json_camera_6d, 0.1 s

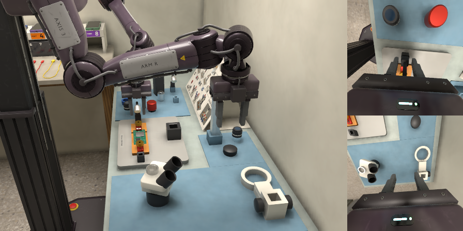R 148 14 824, 1 87 50, 99 -7 10, 50. L -142 -17 1243, 0 87 49, 99 -7 12, 36. Base. Camera 655, -1 -87 -49
{"right": {"position": [0.148, 0.014, 0.824], "rotation": [-0.125, -0.490, 0.863, 0.992, -0.072, 0.103], "gripper": 0.050}, "left": {"position": [-0.142, -0.017, 1.243], "rotation": [-0.136, -0.486, 0.863, 0.991, -0.070, 0.117], "gripper": 0.036}, "base": [0.000, 0.000, 0.000]}

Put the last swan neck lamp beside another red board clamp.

{"right": {"position": [0.148, 0.014, 0.824], "rotation": [-0.125, -0.489, 0.863, 0.992, -0.072, 0.103], "gripper": 0.050}, "left": {"position": [-0.142, -0.019, 1.242], "rotation": [-0.136, -0.486, 0.863, 0.991, -0.070, 0.117], "gripper": 0.036}, "base": [0.000, 0.000, 0.000]}
